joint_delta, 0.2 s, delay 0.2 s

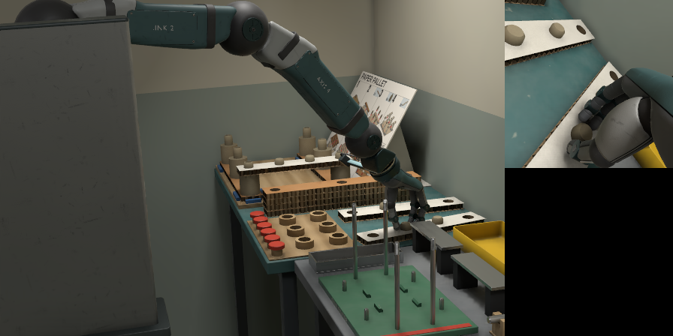R joints 76 87 53 3 0, 248 -689 18, 0 0 -100, 25 -97 0, 26, tips 15 27 124, 21 68 126, 4 67 125. Torso joints 868. Base. Camera -1184 -75 563, 95 -19 -25, -21 -98 -6

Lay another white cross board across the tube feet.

R501487517498499478t501510497i500490498m500494498 B500500500
